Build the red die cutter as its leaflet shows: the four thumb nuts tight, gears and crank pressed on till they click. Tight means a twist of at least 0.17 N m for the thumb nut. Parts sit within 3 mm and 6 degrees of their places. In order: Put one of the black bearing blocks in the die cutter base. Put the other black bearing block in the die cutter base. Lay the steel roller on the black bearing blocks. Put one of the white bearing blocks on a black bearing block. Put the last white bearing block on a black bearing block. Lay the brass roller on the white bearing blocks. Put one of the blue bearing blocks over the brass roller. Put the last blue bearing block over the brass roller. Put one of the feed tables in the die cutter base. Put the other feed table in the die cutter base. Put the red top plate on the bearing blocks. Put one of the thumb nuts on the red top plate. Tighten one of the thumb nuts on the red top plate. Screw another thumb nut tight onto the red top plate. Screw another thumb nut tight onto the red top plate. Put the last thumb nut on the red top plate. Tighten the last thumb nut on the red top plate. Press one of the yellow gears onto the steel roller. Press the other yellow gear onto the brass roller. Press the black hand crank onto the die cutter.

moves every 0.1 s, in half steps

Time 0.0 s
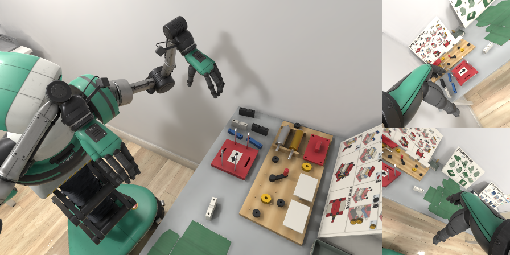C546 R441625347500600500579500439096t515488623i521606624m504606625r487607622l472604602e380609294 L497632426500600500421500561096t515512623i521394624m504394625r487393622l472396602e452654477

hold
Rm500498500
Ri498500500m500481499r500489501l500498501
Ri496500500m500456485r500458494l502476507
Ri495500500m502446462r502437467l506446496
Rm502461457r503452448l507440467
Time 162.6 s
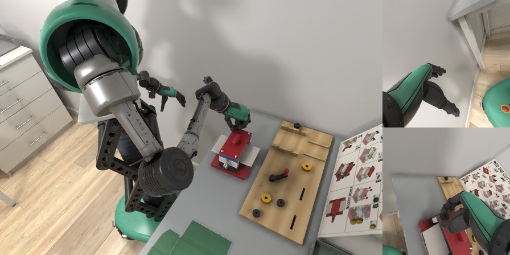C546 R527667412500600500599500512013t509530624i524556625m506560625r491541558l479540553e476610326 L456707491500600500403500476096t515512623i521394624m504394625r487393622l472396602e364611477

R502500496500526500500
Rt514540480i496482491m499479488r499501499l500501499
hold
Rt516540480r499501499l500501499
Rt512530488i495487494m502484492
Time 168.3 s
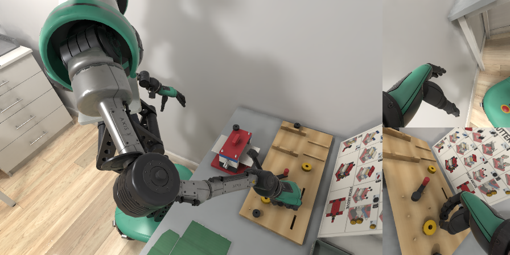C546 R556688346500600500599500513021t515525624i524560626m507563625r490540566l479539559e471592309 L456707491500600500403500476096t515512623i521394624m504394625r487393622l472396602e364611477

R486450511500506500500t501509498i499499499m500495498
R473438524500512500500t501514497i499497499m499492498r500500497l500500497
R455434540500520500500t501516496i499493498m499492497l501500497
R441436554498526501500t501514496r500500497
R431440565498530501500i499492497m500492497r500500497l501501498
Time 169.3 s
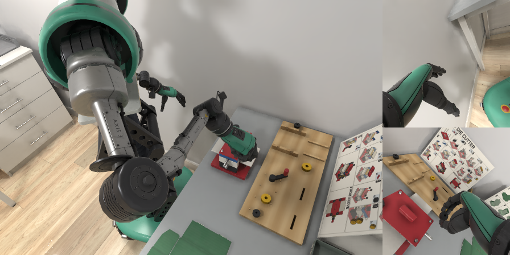C546 R525660375501600500594499465016t515528624i524561625m506560625r490541558l479540553e466591306 L456707491500600500403500476096t515512623i521394624m504394625r487393622l472396602e364611477

R432486562501530502500
R443496553500526503500
R457506542498520501500r500501499l500501499
R470514529498512501500
R484522515500506503500
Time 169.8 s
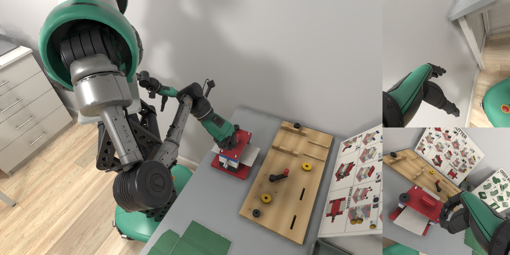C546 R512661386500600500586500448016t515529624i524561625m506560625r490542557l478541551e465607317 L456707491500600500403500476096t515512623i521394624m504394625r487393622l472396602e364611477

R494524505t501514496r499501499
R498516501
hold
hold
hold
R500500497494500499500
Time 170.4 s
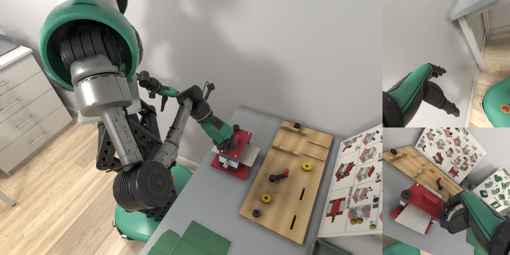C546 R512664387500600500585500448016t515528624i524561625m506560625r489542556l478542551e464609318 L456707491500600500403500476096t515512623i521394624m504394625r487393622l472396602e364611476

R499502496490500500500
R499506498
R500508500
R500510500
R500508500
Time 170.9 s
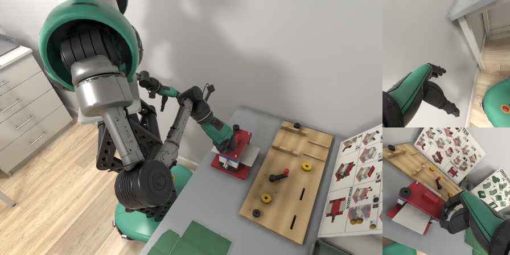C546 R512666386500600496585498448016t515528624i524561625m506560625r489542556l478542551e464610320 L456707491500600500403500476096t515512623i521394624m504394625r487393622l472396602e364611477

R502504499
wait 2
Rt501507498i499497499m500497498
Rt500501500i500501500m500500501
Rt500499500m500501500
Rt500499500i500502500m500502500
Rt500499500i500502500m500503500
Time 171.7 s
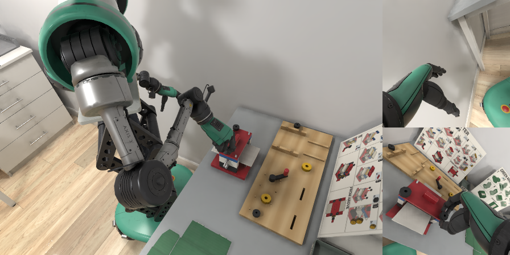C546 R512666386500600496585498448021t515526624i524562625m506561625r489542556l478542551e464610320 L456707491500600500403500476096t515512623i521394624m504394625r487393622l472396602e364611477

Rt500498500i500503500m500503500
Rt500498500
Ri500502500
R489500493503500500500t500501500i500502500m500504500r500500503l500499501
R468500479507500499500t500502500i500502500m500504500r500499504l501498505
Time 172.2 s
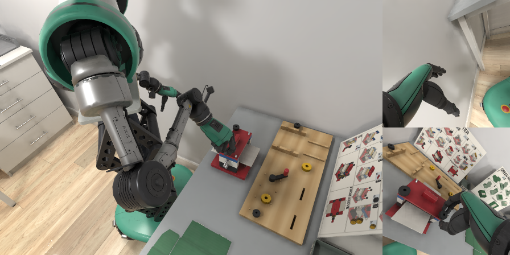C546 R511666385499600497585499448026t515524624i524565625m506564625r490542557l478541551e464609319 L456707491500600500403500476096t515512623i521394624m504394625r487393622l472396602e364611477

R473500473507500499500r501497504l500499504
R505500473i499500500r500499505l500499502
R534498501r500500504l500500502e517498505
R550498547r500501503l500500503e529536546
R532500566500500500500r500500502e523548558
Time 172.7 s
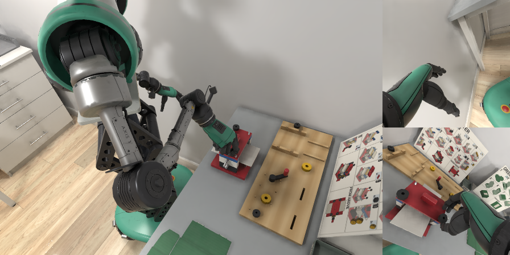C546 R515666387499600500586501448032t510521625i523568625m506567625r490541564l478540558e464608318 L456707491500600500403500476096t515512623i521394624m504394625r487393622l472396602e364611476

R500498551t506504500r500500502l501500502e508536539
R467500506t504504500e489504499
R451500454t501501500r500500501l501499501e476466453
R466500435
R500502449
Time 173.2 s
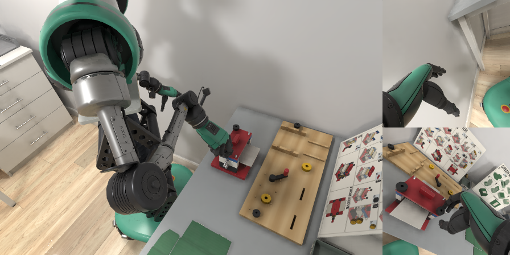C546 R508666382500600500586500448027t515526624i524569625m506568625r490540566l479539559e462606315 L456707491500600500403500476096t515512623i521394624m504394625r487393622l472396602e364611477

R533500494i500497500
R550500547
R532498566
R498496552
R467500506t503504500
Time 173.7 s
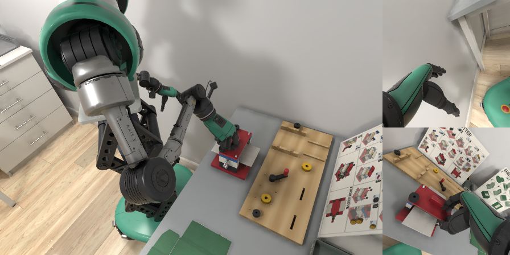C546 R514666391500600500585500448028t515525625i524568626m506568625r490540566l478539559e465612323 L456707491500600500403500476096t515512623i521394624m504394625r487393622l472396602e364611476

R451502454
R466504435e484448438
R500502449
R532500492i499497499
R549498546
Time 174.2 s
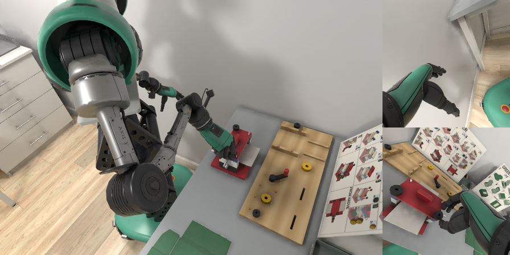C546 R512667383500600500585500448027t513525625i524567625m506568625r490540566l479539559e463605314 L456707491500600500403500476096t515512623i521394624m504394625r487393622l472396602e364611477

R532498566
R500496551
R467500506t503504499
R453500453
R468500434
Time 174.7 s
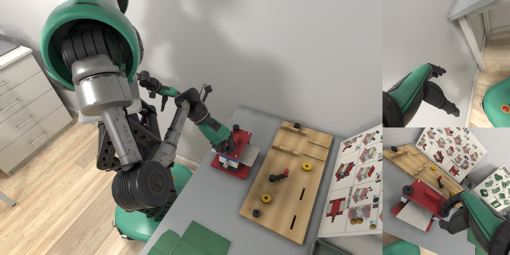C546 R509666385500600500586500448028t516527624i524570626m507569626r490540566l479539559e463609318 L456707491500600500403500476096t515512623i521394624m504394625r487393622l472396602e364611477

R502500450t500499500
R533500494e516494500
R549500546e529534546
R532498566
R499496554t507505500
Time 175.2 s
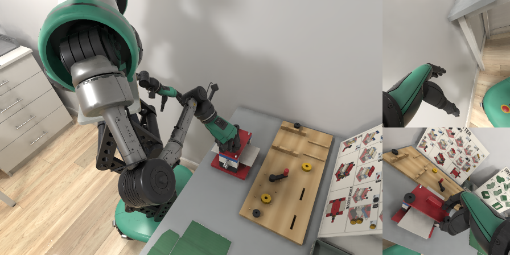C546 R515666390500600500585500448029t514524624i524567625m506568625r490540566l479539559e466610321 L456707491500600500403500476096t515512623i521394624m504394625r487393622l472396602e364611476

R467500506
R450502453
R468502434
R500500449t500499500
R532498492
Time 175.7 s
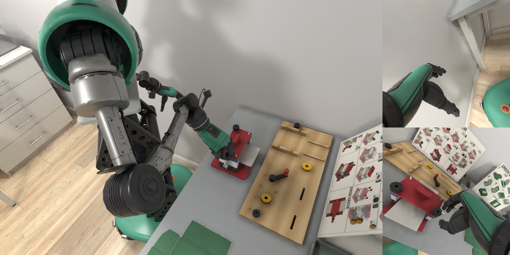C546 R510666380500600500585500448026t515526624i524567625m506568625r490540566l479539559e462604313 L456707491500600500403500476096t515512623i521394624m504394625r487393622l472396602e364611477

R549500546e528536545
R533500568
R499498554t507504500
R467500506t504506500
R450502453t501502500
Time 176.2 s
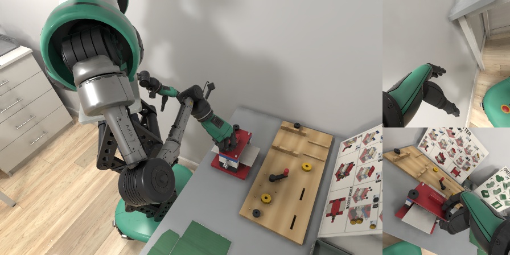C546 R511666389500600500585500448027t515526624i523567625m507570626r490540566l479539559e465612321 L456707492500600500403500476096t515512623i521394624m504394625r487393622l472396602e364611477

R468502434
R502502450i500499500
R532500495
R548498548
R531498568e526546559
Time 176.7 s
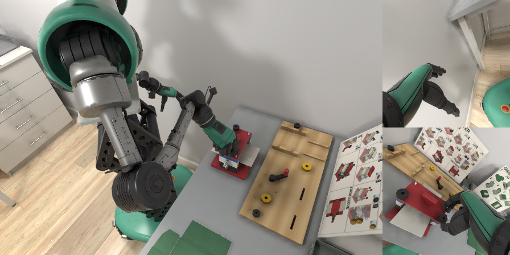C546 R515667387499600500586501448032t510521625i524567625m506568625r490540566l479539559e464608318 L456707491500600500403500476096t515512623i521394624m504394625r487393622l472396602e364611476

R498496552
R468500505
R453502453
R468502434
R502500450
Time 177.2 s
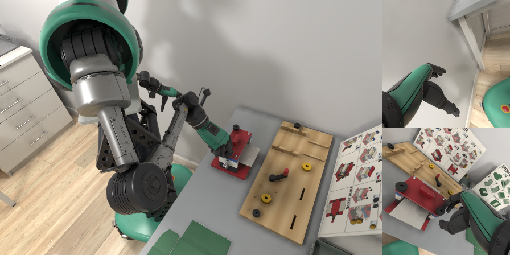C546 R508667382500600500586500448027t515526624i524568626m506568625r490540566l479539559e462606315 L456707491500600500403500476096t515512623i521394624m504394625r487393622l472396602e364611477

R532498495
R547498547
R529498566
R498498552e512532541
R478502527
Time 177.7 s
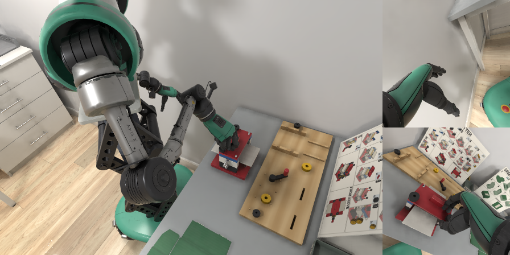C546 R514666391500600499585500448027t515526624i523568625m506568625r490540566l478539559e466612322 L456707491500600500403500476096t515512623i521394624m504394625r487393622l472396602e364611476

R485500510
hold
hold
hold
hold
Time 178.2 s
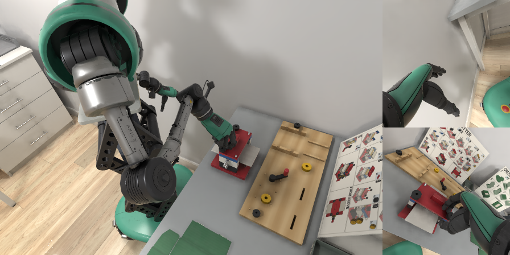C546 R513666392500600500585500448026t515526624i523567625m506568625r490540566l478539559e466613323 L456707491500600500403500476096t515512623i521394624m504394625r487393622l472396602e364611476

R477504462
R461504429
R481504434
R517502466
R543500519
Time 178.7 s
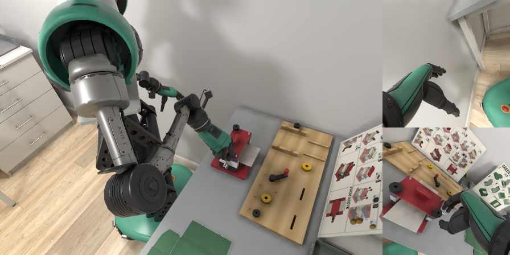C546 R511667381500600500585500448026t515526624i524568625m506568625r490540566l479539559e462605313 L456707491500600500403500476096t515512623i521394624m504394625r487393622l472396602e364611477

R544500562
R516498562
R483498534e505518522
R458500479
R454498439
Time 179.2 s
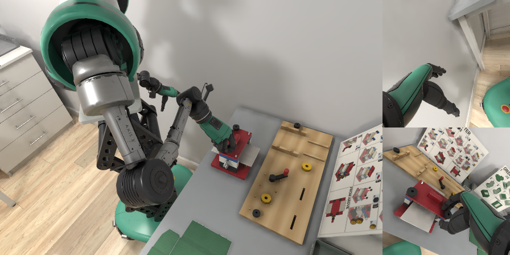C546 R510667387500600500585500448028t515526624i524568626m507571626r490540566l479539559e465611320 L456707492500600500403500476096t515512623i521394624m504394625r487393622l472396602e364611477

R480500436
R515500468
R542498521
R544498562
R516498562
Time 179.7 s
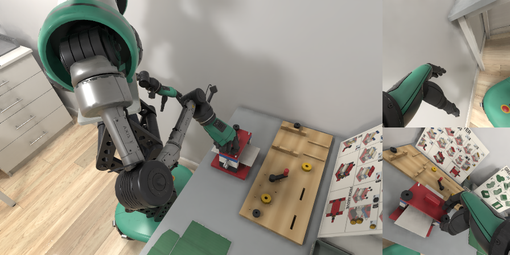C546 R514667387500600500586500448031t511522625i524568625m506568625r490540566l479539559e465610319 L456707491500600500403500476096t515512623i521394624m504394625r487393622l472396602e364611476

R482498532
R459500477e486482473
R456500438e482450438
R483502437
R518500468
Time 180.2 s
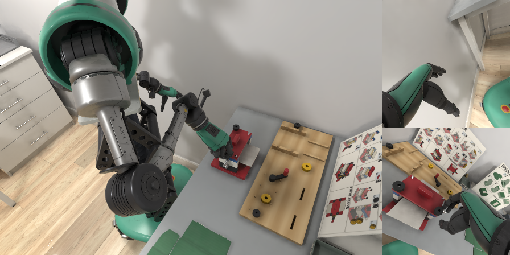C546 R509667381500600500586500448027t515526624i524568626m506568625r490540566l479539559e463605314 L456707491500600500403500476096t515512623i521394624m504394625r487393622l472396602e364611477

R543500522
R544500565
R514498563t502501500
R482498532t506505500
R459502477t501502500
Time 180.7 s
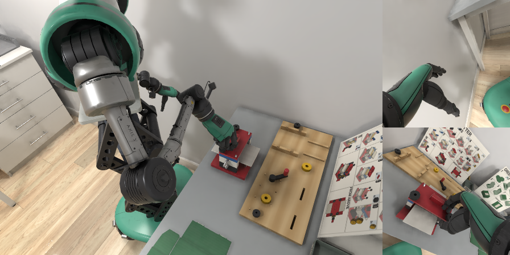C546 R512667391500600500585500448027t516526625i524568625m507569626r490540566l479539559e465612323 L456707491500600500403500476096t515512623i521394624m504394625r487393622l472396602e364611477

R454504439
R480504436t499500500e491448446
R517502466
R543498522
R545498564
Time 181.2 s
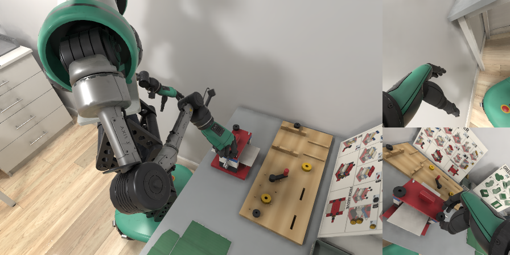C546 R513667385499600500585500448030t510523625i524568625m506568625r490540566l479539559e464606316 L456707491500600500403500476096t515512623i521394624m504394625r487393622l472396602e364611476

R516498562
R482496532t506505500
R457500478t502502500
R453500438
R480502436
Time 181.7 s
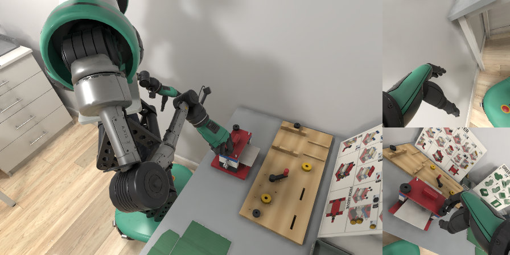C546 R508667383500600500586500448028t515526625i525571626m506568625r490540566l479539559e463608317 L456707491500600500403500476096t515512623i521394624m504394625r487393622l472396602e364611477

R516502465e507470477
R542498518e523514523
R544498562e527546557
R516498562t502500500
R486496537t512504500
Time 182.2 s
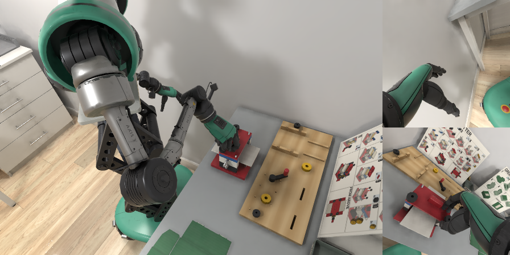C546 R514667390500600500586500448027t514525625i524568625m506568625r490540566l479539559e466611322 L456707491500600500403500476096t515512623i521394624m504394625r487393622l472396602e364611476

R458502482t503502500
R454502439
R480504436t499500500
R516502465
R542498521
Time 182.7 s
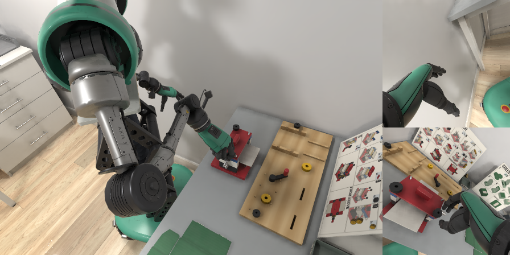C546 R511667381500600500585500448026t515526625i524568625m506568625r490540566l479539559e463605314 L456707491500600500403500476096t515512623i521394624m504394625r487393622l472396602e364611477

R544498562
R516498562
R483496534t507505500
R457500478t502502500e486482473
R453500438e482450438
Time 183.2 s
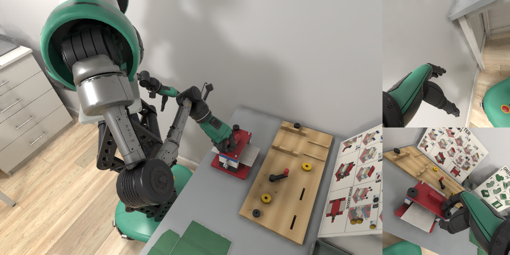C546 R510667387500600500585500448029t515526625i524569626m507572626r490540566l479539559e464611320 L456707492500600500403500476096t515512623i521394624m504394625r487393622l472396602e364611477

R479502435
R514502463
R533500507
R533500535
R512500534
